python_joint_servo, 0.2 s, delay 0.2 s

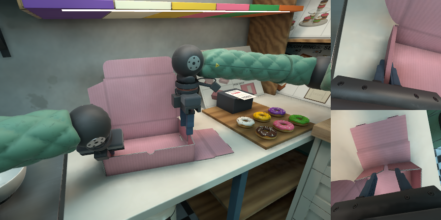R joints 81 46 -77 122 -92 99 4, 636 -141 73, 1 0 -100, -94 33 0, 48. L joints 93 48 -103 126 49 -63 70, 724 96 24, 59 -22 -78, -35 -94 0, 9. Torso joints 570. Base. Camera 246 170 354, 78 -47 -40, -53 -85 -4
right.servo_j([1.416, 0.809, -1.338, 2.135, -1.607, 1.723, 0.078])
right.gripper.move(0.048)
left.servo_j([1.627, 0.831, -1.789, 2.199, 0.847, -1.095, 1.225])
left.gripper.move(0.009)
torso.move(0.570)
base.move(0.000, 0.000, 0.000)

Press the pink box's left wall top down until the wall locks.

right.servo_j([1.407, 0.809, -1.346, 2.136, -1.617, 1.716, 0.078])
right.gripper.move(0.051)
left.servo_j([1.603, 0.831, -1.796, 2.197, 0.800, -1.082, 1.243])
left.gripper.move(0.008)
torso.move(0.568)
